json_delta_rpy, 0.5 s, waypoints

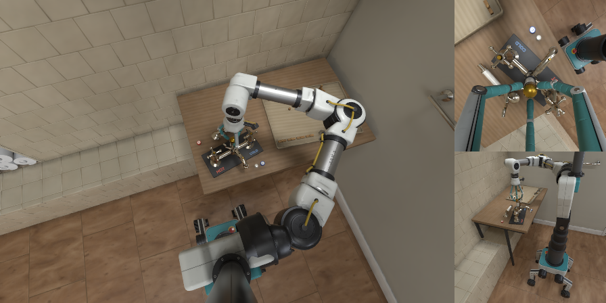R 451 -165 947, 0 0 -100, -43 90 0, 35, tips 0 -24 199, 21 11 199, -21 12 200. Base. Camera 85 -25 1814, 34 -10 -93, -30 -95 0

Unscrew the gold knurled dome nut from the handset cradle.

{"arm": {"position": {"x": -0.6, "y": 0.6, "z": 0.1}, "rotation": {"roll": 0.1, "pitch": 0.1, "yaw": -32.3}, "grip": 0.15, "thumb": {"thumb_x": 0.0, "thumb_y": 6.6, "thumb_z": -0.8}, "index": {"index_x": -5.9, "index_y": -2.3, "index_z": -1.0}, "middle": {"middle_x": 6.5, "middle_y": -4.1, "middle_z": -1.4}}}
